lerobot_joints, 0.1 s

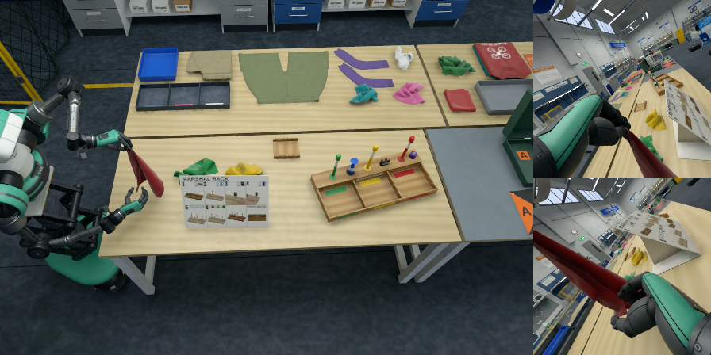R joints 7 12 -7 105 79 -41 25, 520 -46 146, 10 99 -9, 100 -10 0, 35, tips 15 22 125, 21 72 125, 4 72 125, -12 72 122, -28 75 110. L joints 125 21 -94 103 50 -95 103, 556 -1 415, 52 1 -85, -80 -34 -50, 0, tips 13 -47 123, 23 -50 126, 4 -50 126, -12 -47 122, -27 -49 110. Torso joints 259. Base. Camera 1069 -1027 1725, 5 53 -84, 100 -9 0
{"right_j1.pos": 7.4, "right_j2.pos": 12.5, "right_j3.pos": -6.9, "right_j4.pos": 105.3, "right_j5.pos": 78.9, "right_j6.pos": -41.4, "right_j7.pos": 24.9, "right_grip.pos": 36, "right_thumb_x.pos": 15.1, "right_thumb_y.pos": 22.2, "right_thumb_z.pos": 124.5, "right_index_x.pos": 20.8, "right_index_y.pos": 71.9, "right_index_z.pos": 125.4, "right_middle_x.pos": 4.0, "right_middle_y.pos": 72.1, "right_middle_z.pos": 125.2, "right_ring_x.pos": -12.1, "right_ring_y.pos": 72.2, "right_ring_z.pos": 122.0, "right_little_x.pos": -27.8, "right_little_y.pos": 74.8, "right_little_z.pos": 109.5, "left_j1.pos": 124.9, "left_j2.pos": 20.5, "left_j3.pos": -94.1, "left_j4.pos": 102.9, "left_j5.pos": 50.0, "left_j6.pos": -94.5, "left_j7.pos": 102.5, "left_grip.pos": 0, "left_thumb_x.pos": 13.1, "left_thumb_y.pos": -46.7, "left_thumb_z.pos": 123.2, "left_index_x.pos": 22.6, "left_index_y.pos": -50.3, "left_index_z.pos": 125.7, "left_middle_x.pos": 3.5, "left_middle_y.pos": -50.0, "left_middle_z.pos": 126.3, "left_ring_x.pos": -12.5, "left_ring_y.pos": -47.2, "left_ring_z.pos": 121.9, "left_little_x.pos": -27.2, "left_little_y.pos": -49.1, "left_little_z.pos": 109.6, "t1.pos": 259.2, "forward.pos": 0.0, "left.pos": 0.0, "turn_left.pos": 0.0}

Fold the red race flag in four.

{"right_j1.pos": 7.6, "right_j2.pos": 12.6, "right_j3.pos": -6.7, "right_j4.pos": 105.0, "right_j5.pos": 79.3, "right_j6.pos": -41.5, "right_j7.pos": 24.6, "right_grip.pos": 19, "right_thumb_x.pos": 15.1, "right_thumb_y.pos": 28.2, "right_thumb_z.pos": 124.5, "right_index_x.pos": 20.8, "right_index_y.pos": 59.9, "right_index_z.pos": 125.5, "right_middle_x.pos": 4.0, "right_middle_y.pos": 60.1, "right_middle_z.pos": 125.2, "right_ring_x.pos": -12.1, "right_ring_y.pos": 61.1, "right_ring_z.pos": 122.0, "right_little_x.pos": -27.8, "right_little_y.pos": 63.9, "right_little_z.pos": 109.5, "left_j1.pos": 124.9, "left_j2.pos": 20.5, "left_j3.pos": -94.1, "left_j4.pos": 102.9, "left_j5.pos": 50.0, "left_j6.pos": -94.6, "left_j7.pos": 102.5, "left_grip.pos": 0, "left_thumb_x.pos": 20.1, "left_thumb_y.pos": -80.2, "left_thumb_z.pos": 103.6, "left_index_x.pos": 18.1, "left_index_y.pos": -28.2, "left_index_z.pos": 115.2, "left_middle_x.pos": 4.9, "left_middle_y.pos": -37.7, "left_middle_z.pos": 119.8, "left_ring_x.pos": -12.5, "left_ring_y.pos": -47.4, "left_ring_z.pos": 121.9, "left_little_x.pos": -27.1, "left_little_y.pos": -49.6, "left_little_z.pos": 109.6, "t1.pos": 259.2, "forward.pos": 0.0, "left.pos": 0.0, "turn_left.pos": 0.0}
